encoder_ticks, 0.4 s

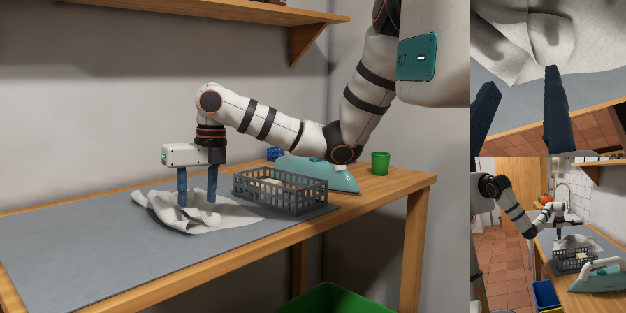R joints 12 24 103 26 -111 -118, 414 -315 65, 6 2 -100, -83 -56 -6, 56. Torso joints 868. Camera 293 469 317, 8 -98 -20, -100 -8 -1
2184,2321,3223,2349,790,705,56,868

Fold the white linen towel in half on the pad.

2143,2362,3254,2376,805,335,56,868
